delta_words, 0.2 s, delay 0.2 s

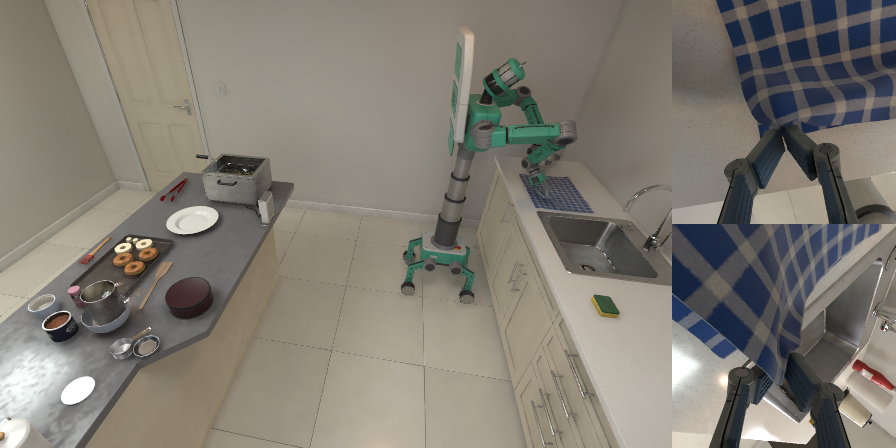R 1244 1031 1755, 38 70 -60, 50 -70 -51, 3. L 1322 1028 2133, -1 100 0, -19 0 -98, 3. Base. Camera 1107, 1 58 81, 100 -1 0

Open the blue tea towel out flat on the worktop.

R left 15 down 20 away 1 tipright 1 close 3 L left 13 down 33 away 11 close 3 B500500500
